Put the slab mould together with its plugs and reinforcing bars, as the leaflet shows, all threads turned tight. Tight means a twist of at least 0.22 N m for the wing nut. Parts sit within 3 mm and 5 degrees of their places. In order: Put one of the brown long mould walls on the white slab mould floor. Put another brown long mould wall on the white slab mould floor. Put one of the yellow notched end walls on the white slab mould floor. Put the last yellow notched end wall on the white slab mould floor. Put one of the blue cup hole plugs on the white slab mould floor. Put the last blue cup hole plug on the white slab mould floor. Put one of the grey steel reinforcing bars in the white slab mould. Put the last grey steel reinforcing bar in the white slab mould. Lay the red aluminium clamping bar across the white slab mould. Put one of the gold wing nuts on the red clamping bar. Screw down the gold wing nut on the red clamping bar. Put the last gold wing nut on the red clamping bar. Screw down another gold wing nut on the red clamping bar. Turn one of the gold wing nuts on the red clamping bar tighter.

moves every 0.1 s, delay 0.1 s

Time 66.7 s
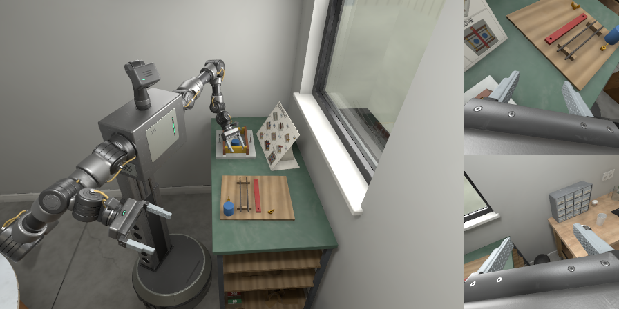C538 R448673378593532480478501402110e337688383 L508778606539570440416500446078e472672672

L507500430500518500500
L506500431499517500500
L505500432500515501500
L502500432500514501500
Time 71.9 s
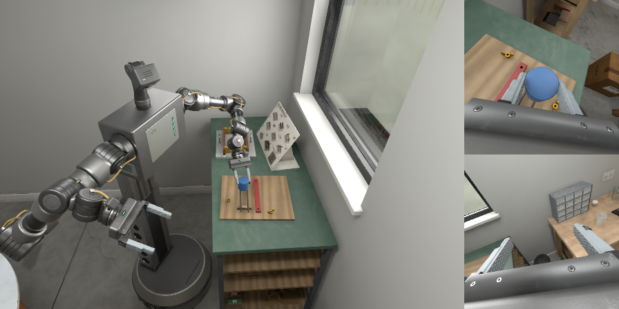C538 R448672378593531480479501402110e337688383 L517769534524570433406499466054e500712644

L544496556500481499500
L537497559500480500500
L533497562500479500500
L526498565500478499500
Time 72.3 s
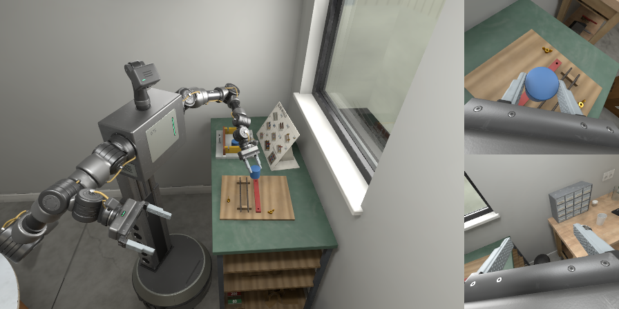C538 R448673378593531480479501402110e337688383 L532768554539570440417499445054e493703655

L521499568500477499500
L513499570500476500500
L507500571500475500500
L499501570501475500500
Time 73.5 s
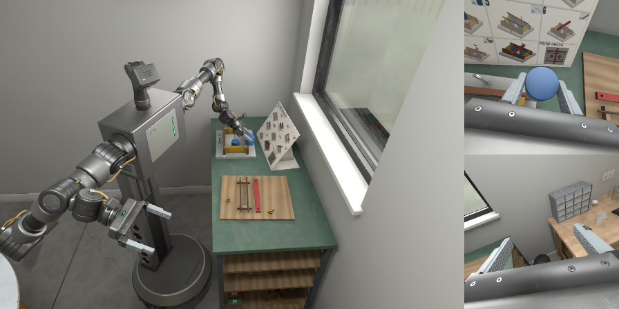C538 R448673378593531480479501402110e337688383 L525770639572570502503500400054e469668673

L471502565500477500500
L470502565500477500500
L470503565501477500500
L469506564501477500500
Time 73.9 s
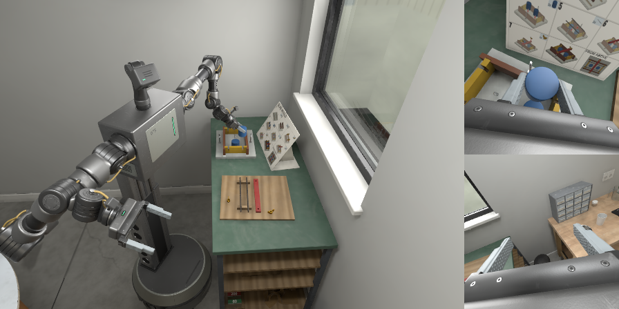C538 R448673378593531480479501402110e337688383 L514771665568570524534500406054e468663673

L471511561501478500500
L478525546500483500500
L487538527500490500500
L494540511
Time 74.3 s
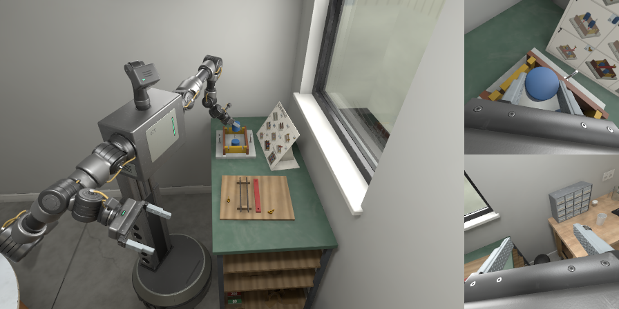C538 R448673378593531480479501402110e337688383 L505780684561569539555500416054e469669673

L498532502
L500518499
hold
hold
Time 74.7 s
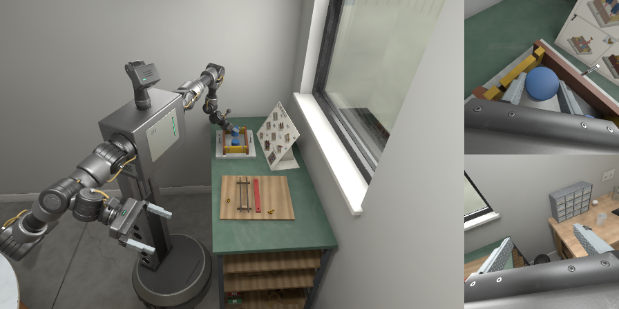C538 R448673378593532480479501402110e337688383 L504789685560569540555500417054e471678673

hold
hold
L500502499
L500504499499500500500
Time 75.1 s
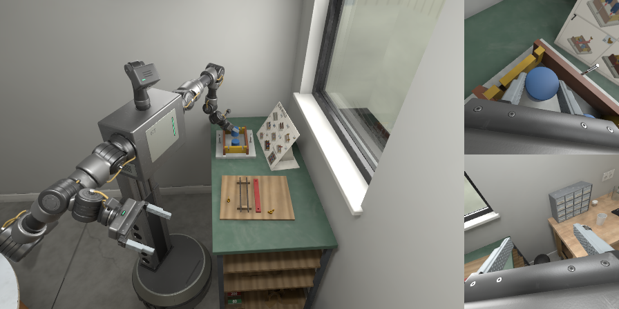C538 R448673378593532480479501402110e337688383 L504789685560569540555500417054e471678673

L499506499
L499507499
L499509499
L500510499
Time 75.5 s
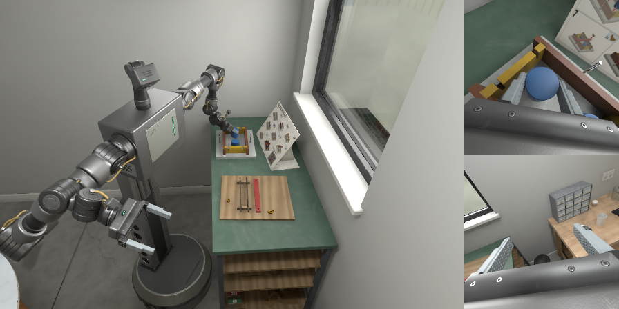C538 R448673378593532480479501402110e337688383 L504791684560570539555499417054e471679673

L500511500
L500511500
L500507499
hold
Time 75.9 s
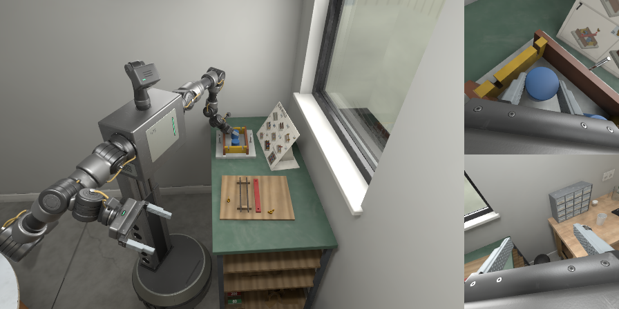C538 R448673378593532480479501402110e337688383 L504795684560570539555499417054e472684672

hold
hold
L500501500500500500512
hold
hold
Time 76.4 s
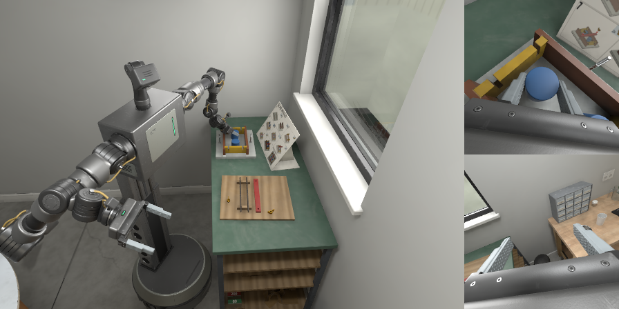C538 R448673378593531480479501402110e337688383 L504796684560570539556499417064e472685672

hold
L500498500
L500487500
L500474498500501500460
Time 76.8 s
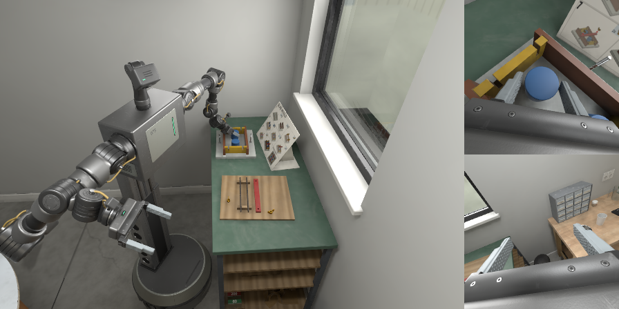C538 R448673378593532480479501402110e337688383 L504794684560570539555499417066e472683672

L502462488500505500460
L505458473500511500460
L509467453500519501464
L511481438499526501500
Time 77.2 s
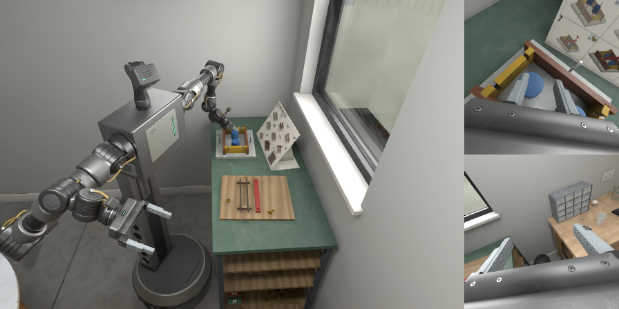C538 R448673378593531480478501402110e337688383 L505781677563570534547500412038e470673673

L512494430499530501500
L512500428499531500500
L512501427500531500500
L511501426499531500500
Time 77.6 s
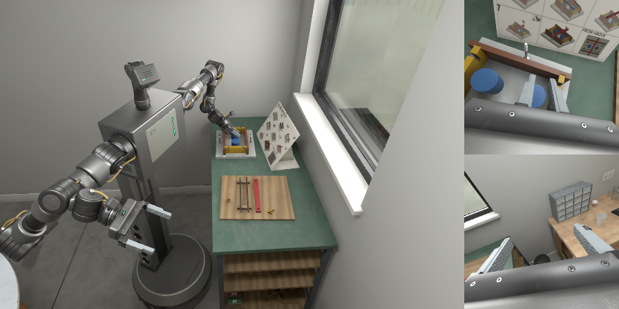C538 R448673378593532480479501402110e337688383 L510778650570571507510500400023e471673673

L510500426499531500500
L509500426499531500500
L508501426500531501500
L507501427500531501500
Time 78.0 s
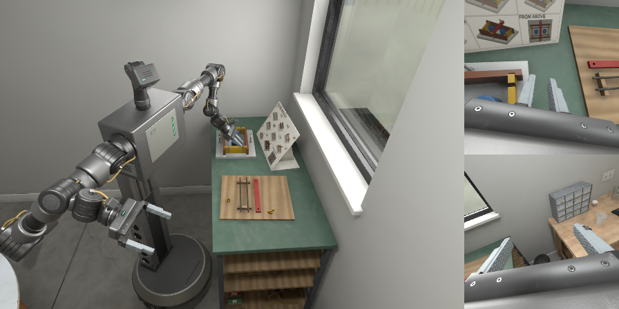C538 R448673378593531480479501402110e337688383 L514778618565571475464500407023e472678672

L508501427500532501500
L507500427500532501500
L506500428500531501500
L506500429500530501500
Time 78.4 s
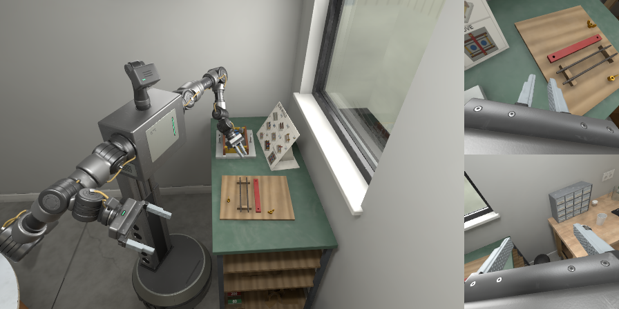C538 R448673378593532480478501402110e337688383 L516778590549572451429500429023e476684670

L506501429500531501500e526533481
L506501430500531501500e532535474
L506500431501531500500e537535467
L505501434501530501500e540533460
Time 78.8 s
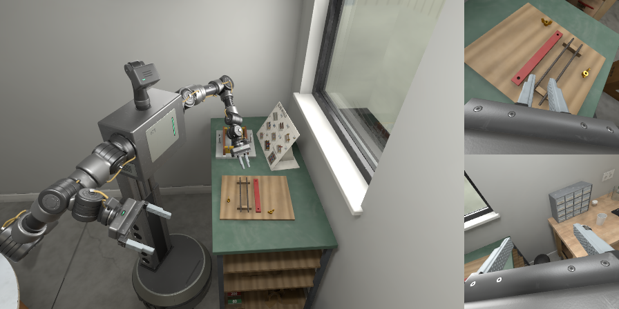C538 R448672378593531480478501402110e337688383 L518778565528572437408500460023e484695664

L505505437501528501500e541530455
L504510445501525500500e537526454
L502517463501517500500
L500520480500509500500
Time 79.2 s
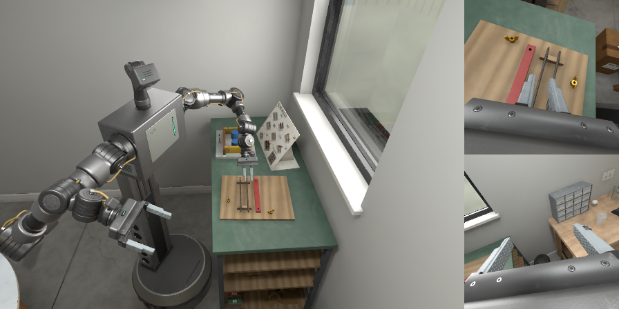C538 R448673377593532480478501402110e336688383 L520782540502573432400500497023e502709644

L499515494
hold
L500500501500500500500
hold
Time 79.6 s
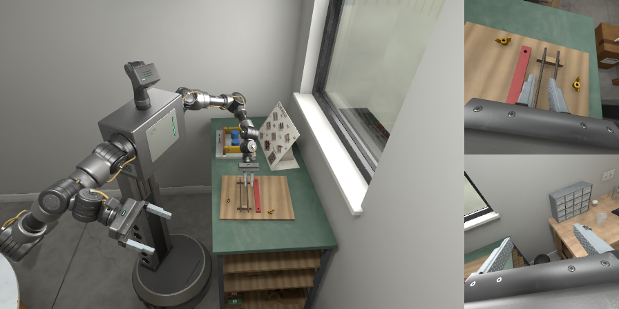C538 R448672378593531480479501402110e336688383 L520786539500573432400500500023e503711641

hold
L500511496
L499523493
L498533491
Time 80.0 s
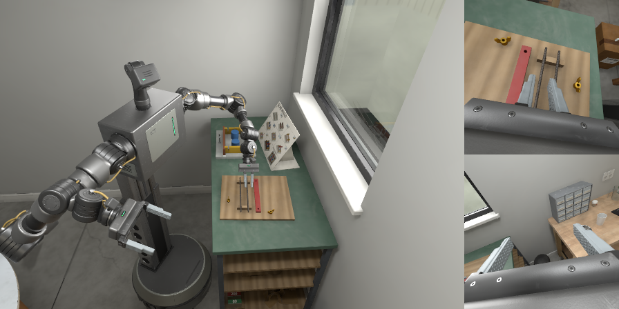C538 R448673378593532480479501402110e336688383 L520790537500573432400500500023e503714639

L499534491
L499532491
L499526492
L499515495
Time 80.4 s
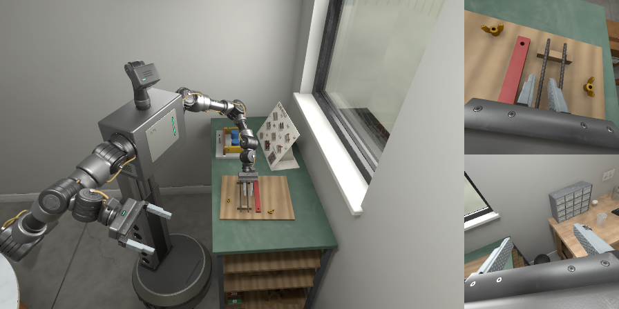C538 R448673378593532480479501402110e336688383 L520803533499573432400499500023e502722633

hold
hold
L500500501500501500476
hold
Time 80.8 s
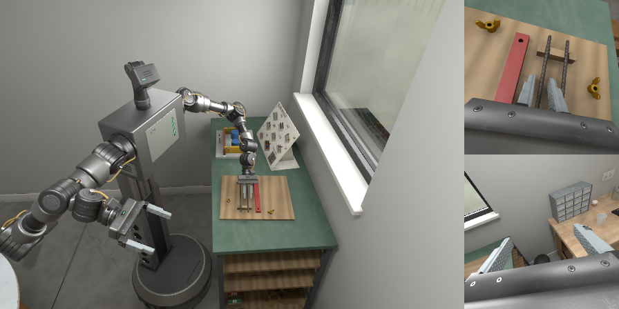C538 R448673378593531480479501402110e336688383 L519804533499573432400500501023e502723633

L500500500
hold
hold
hold
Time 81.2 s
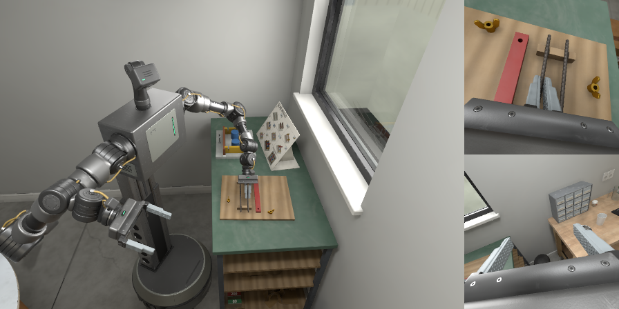C538 R448673378593532480479501402110e336688383 L519804533499573432400500501007e502723633

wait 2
L500488500
L500474501
L500459503
L499452508
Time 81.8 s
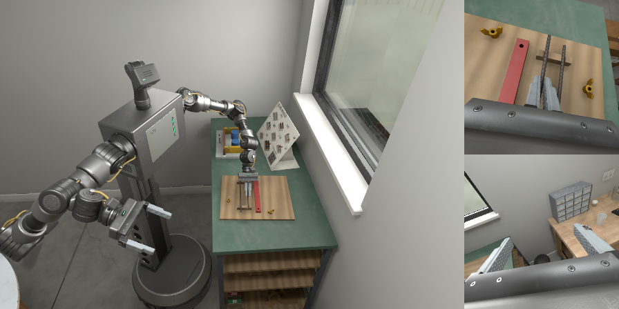C538 R448673378593532480479501402110e336688383 L519798533499573432400500501007e503720634

L499456526
L498468546
L498483560500499501500
L497492565
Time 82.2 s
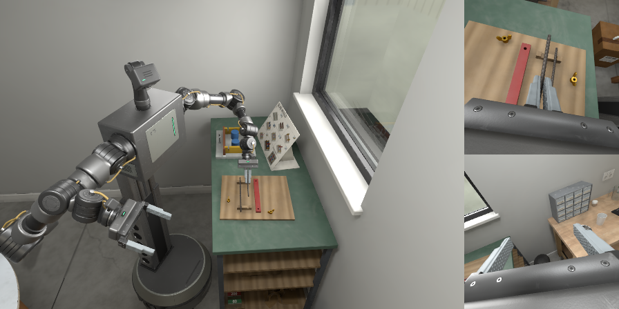C538 R448673377593532480479501402110e336688383 L519782546499573432400500501007e501709645

L497499566
L497500566
L498500565
L498500565500499499500
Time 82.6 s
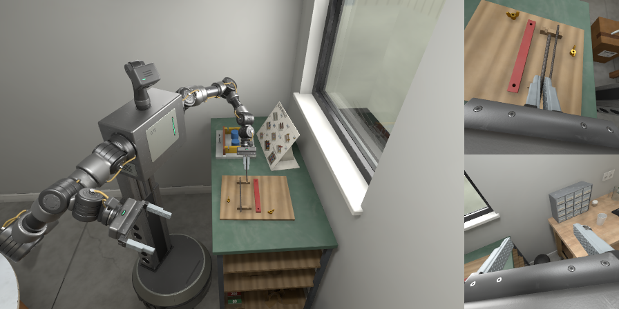C538 R448673378593531480479501402110e336688383 L518781575499573432400499500007e487693663

L498500566
L497500566
L497500566
L498500565
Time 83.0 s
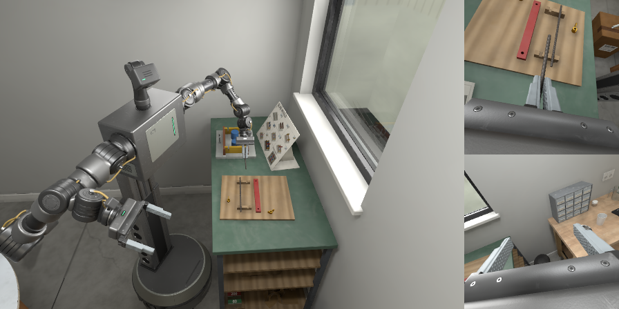C538 R448673378593531480479501402110e336688383 L517781601501573432400500499007e478683670

L499500566
L498500565500499500500
L497500565
L497500565
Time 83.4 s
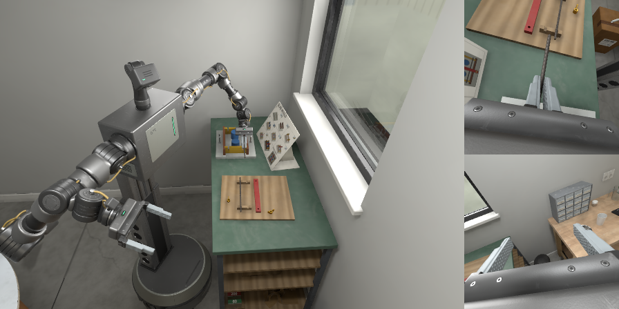C538 R448673378593532480479501402110e336688383 L516781627501573431400500498007e474677672

L498501566
L498503564501499500500
L498509559
L499515550
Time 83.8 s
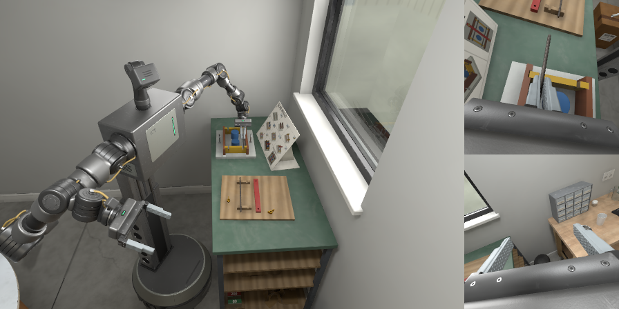C538 R448673378593531480479501402110e336688383 L516782652502573432400500498007e474679672

L499521531
L500522513
L500516502
hold
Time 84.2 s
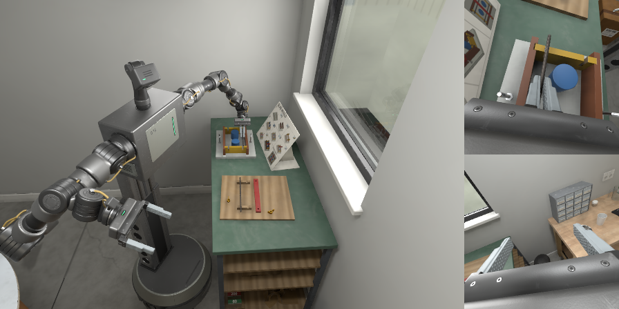C538 R448672378593532480479501402110e336688383 L516790661502573432400500498007e476687670

hold
hold
hold
L499501500
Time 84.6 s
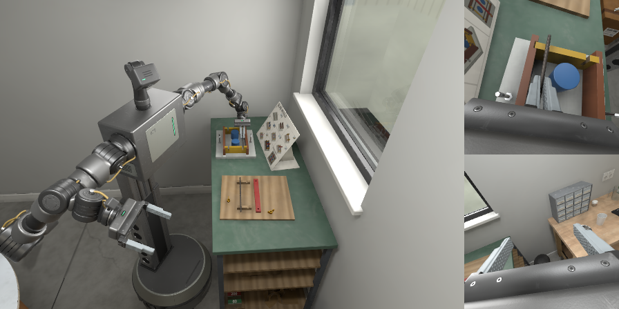C538 R448673378593531480479501402110e336688383 L516790661502573432400500498007e476689670

L499504500500500501500
L499507500
L499508500
L499509499
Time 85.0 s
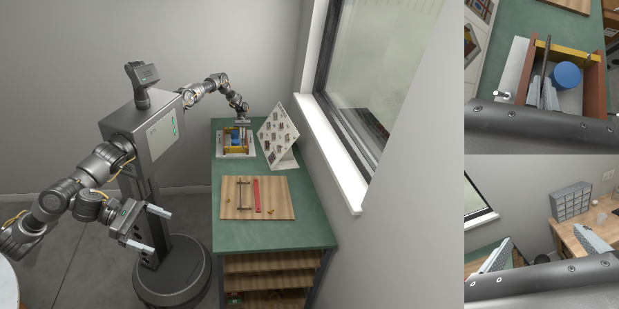C538 R448673378593532480479501402110e336688383 L515792661501573432400499498007e477690669

L500510500
L500513500
L500515500
L500512500
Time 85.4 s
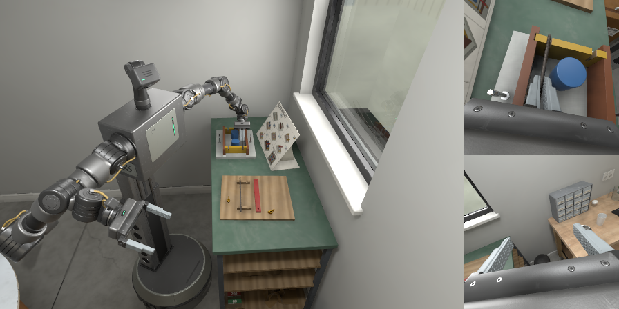C538 R448673378593532480479501402110e336688383 L515797660501573432400499498007e477695668

L500505500
hold
hold
hold
L500500500500500500510
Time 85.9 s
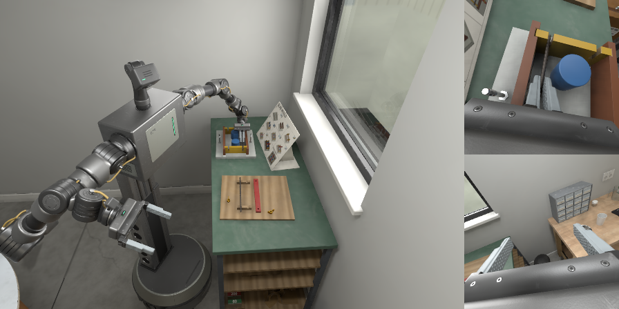C538 R448673378593531480479501402110e336688383 L515799660501573432400499498007e477698667

L500500500500500500506
hold
hold
L500494500
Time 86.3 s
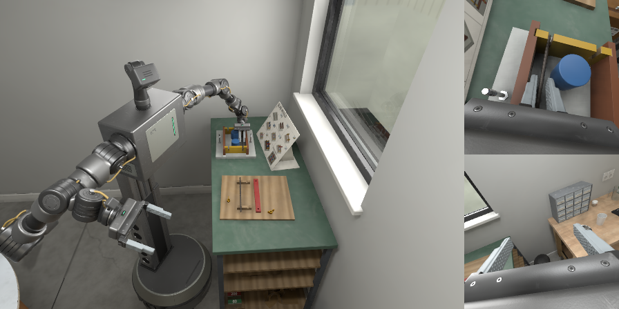C538 R448673378593531480479501402110e336688383 L515799660501573432400499498013e477698667

L500482500
L501466498
L500454492
L498454476500500500511
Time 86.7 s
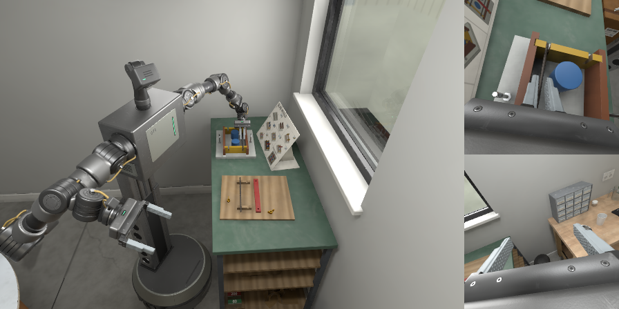C538 R448673378593532480478501402110e336688383 L516788659502573432400500497013e476685670

L496466456
L496481440
L497492434
L498498433499501500500
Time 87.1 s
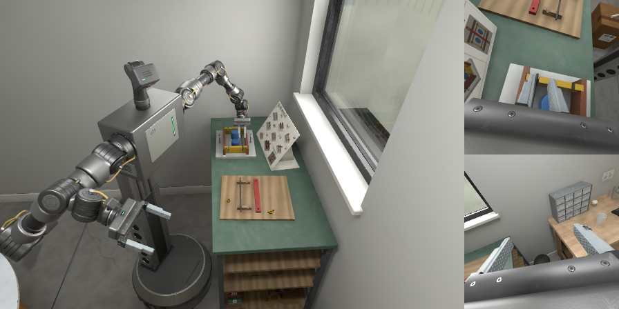C538 R448673378593531480478501402110e336688383 L514778639502573432400500497024e471673673

L498500432
L498500432
L497499432500501500500
L497499432
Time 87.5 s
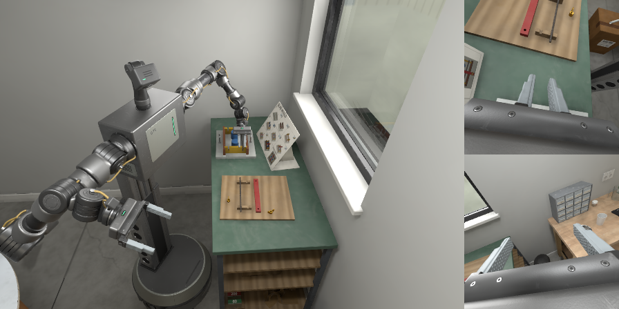C538 R448673378593532480478501402110e337688383 L513778615501573432400500498024e472674672

L497499433
L497500433
L498500433
L498500433
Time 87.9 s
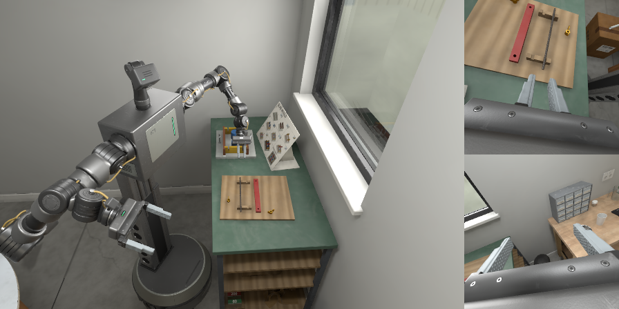C538 R448673378593532480479501402110e337688383 L512778585501573432400500499024e480685668

L497500433500501500500
L497500433
L497500433e531536468
L497503436
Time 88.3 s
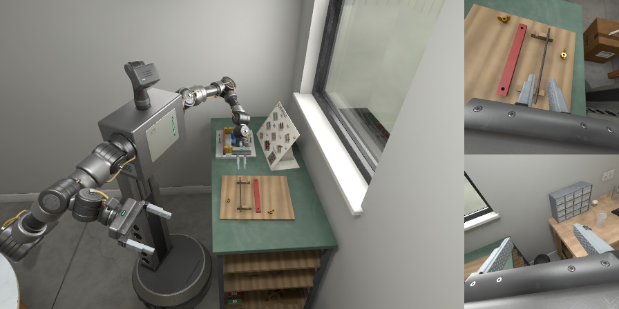C538 R448673378593532480478501402110e337688383 L511778562500573432400500500024e487696662

L497507441
L498514454
L499519472
L499518489
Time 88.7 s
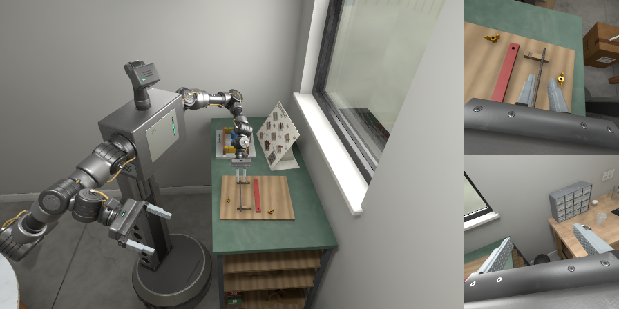C538 R448673377593532480478501402110e336688383 L510783540500573432400500500024e499712645

hold
hold
L500500501
hold
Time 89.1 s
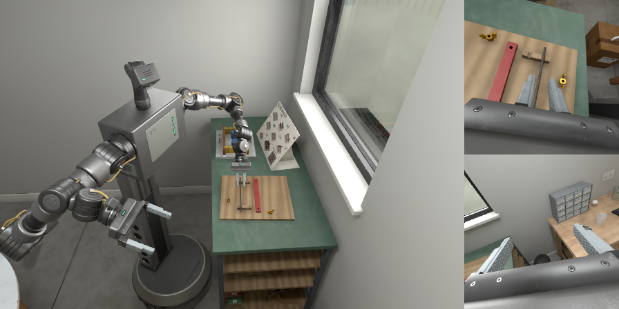C538 R448673378593531480479501402110e336688383 L509786539500573432400500500024e499714644

L500502499
L500511496500501500500
L500522493
L500531491
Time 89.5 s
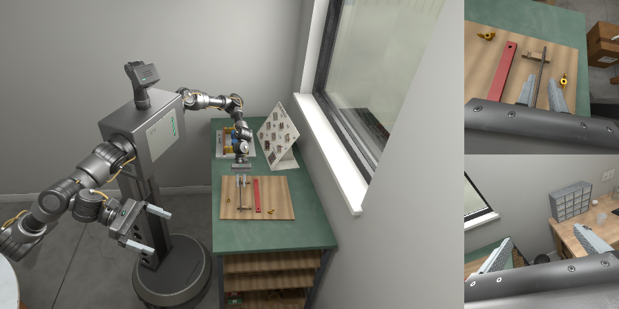C538 R448673378593531480479501402110e336688383 L510790538499573432400500501024e499716642

L499535489
L499533490
L499527492
L500515496
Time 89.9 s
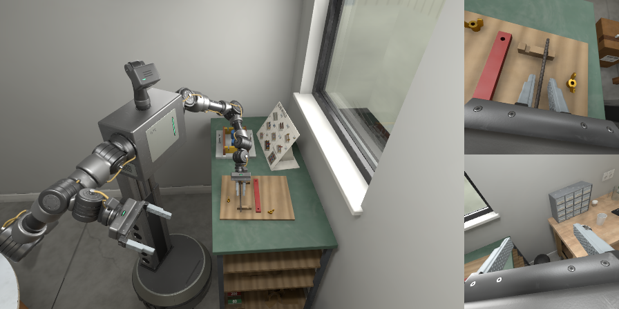C538 R448673378593532480479501402110e336688383 L509803534499573432400500501024e498725637

hold
L500501500
L500500500500500500476
L500500500
hold
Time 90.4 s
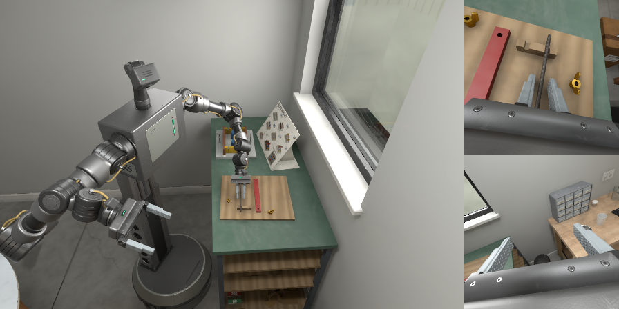C538 R448673378593531480479501402110e336688383 L509804533499573432400500501021e498726636

hold
hold
hold
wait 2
L500488500
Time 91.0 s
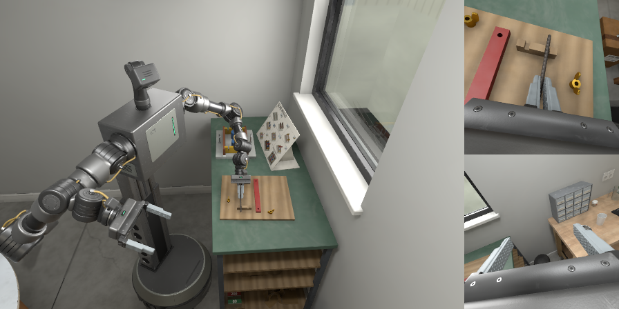C538 R448673378593532480479501402110e336688383 L509804533499573432400500501007e498726636

L500474501
L500459503
L499451509
L496456526
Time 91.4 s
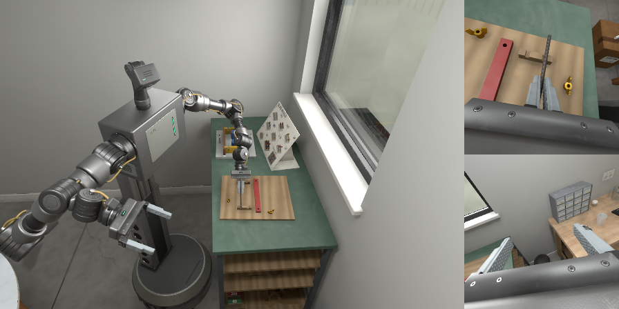C538 R448673378593532480479501402110e336688383 L509790535500573432400500501007e499718640

L493468545
L491483559
L490493565
L490499566
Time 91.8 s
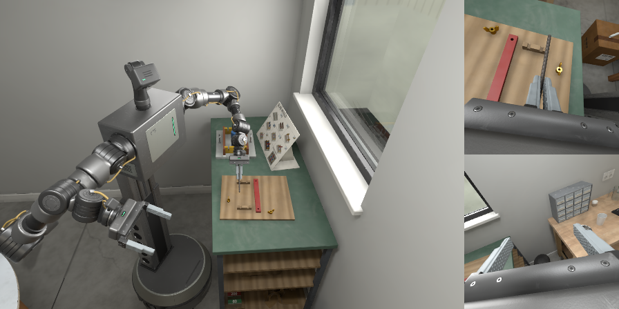C538 R448673378593531480479501402110e336688383 L507782552499573432400500501007e494707653

L490500565500499500500
L491500564
L491500565
L491500566
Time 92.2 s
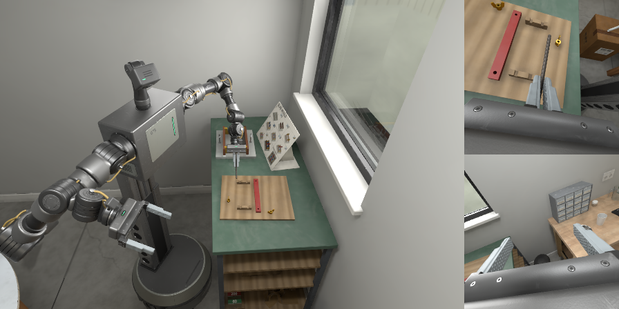C538 R448673378593531480479501402110e336688383 L503782578500573432400500500007e482691666

L491500565
L491501566
L491501565500499500500
L490500564e486480505
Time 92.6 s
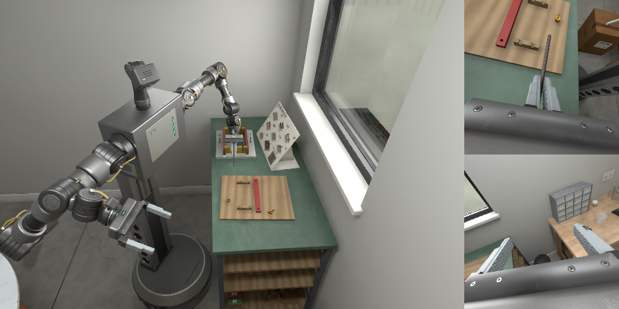C538 R448673378593531480479501402110e336688383 L500782604500573432400500500007e474676672

L490500564
L491500565
L490501565
L491501565500499500500
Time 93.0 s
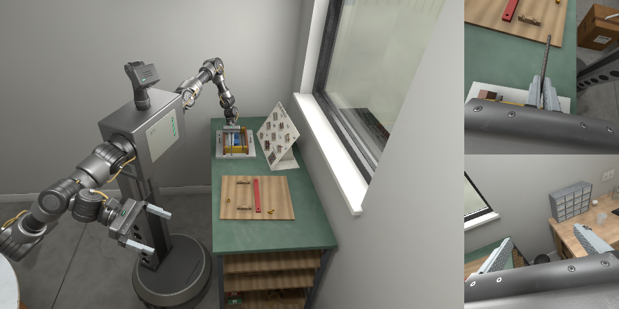C538 R448673378593531480479501402110e337688383 L496782633501573432400500499007e469668673

L491503563
L492508558
L493515548
L496521530
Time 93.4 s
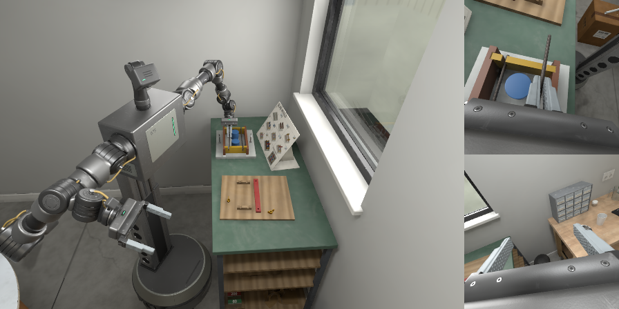C538 R448673378593531480479501402110e337688383 L492784656501573431400500498007e469674674

L498523514
L500516503
hold
hold
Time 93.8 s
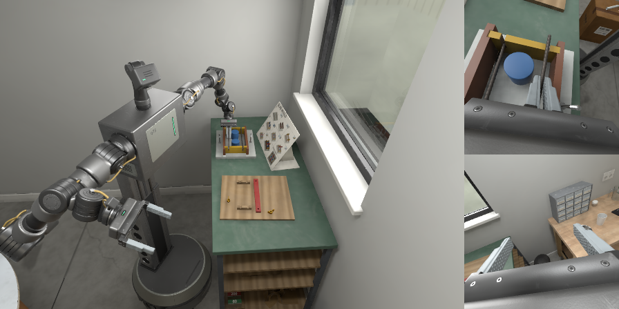C538 R448673378593532480479501402110e337688383 L492791660501573431400500498007e472682673

hold
hold
L499502500501499500500
L499504500
